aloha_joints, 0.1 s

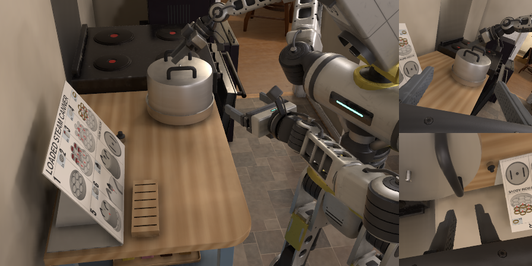R joints 57 146 -86 110 -48 25 151, 178 -652 251, 63 -31 -72, 43 90 -1, 30. L joints 100 13 -102 127 -13 -20 -69, 240 -199 327, -5 -99 -13, -100 5 4, 94. Torso joints 483. Base. Camera 840 490 891, -45 -67 -59, -83 55 1
[1.743, 0.232, -1.785, 2.220, -0.235, -0.354, -1.197, 0.85, 1.002, 2.549, -1.507, 1.928, -0.831, 0.439, 2.629, 0.27, 0.483, 0.000, 0.000, 0.000]

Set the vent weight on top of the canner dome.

[1.746, 0.233, -1.784, 2.219, -0.233, -0.351, -1.196, 0.85, 0.883, 2.429, -1.394, 1.876, -0.871, 0.467, 2.696, 0.27, 0.482, 0.000, 0.000, 0.000]
